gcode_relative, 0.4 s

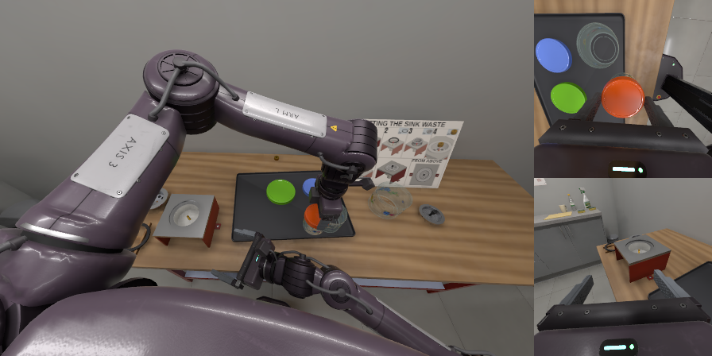R 260 157 167, 16 92 -35, 99 -17 0, 110. L 421 -80 194, 0 0 -100, -99 -17 0, 78. Base. Camera 130 16 682, 62 14 -77, 22 -97 0

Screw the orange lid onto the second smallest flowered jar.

T1 G91 G1 X-0.6 Y3.0 Z-0.3 A-0.2 B0.0 C0.0 S109.8
T2 G91 G1 X-0.7 Y3.4 Z0.5 A-0.2 B0.0 C0.0 S68.7
M100 (base) 13.5 -36.0 2.4
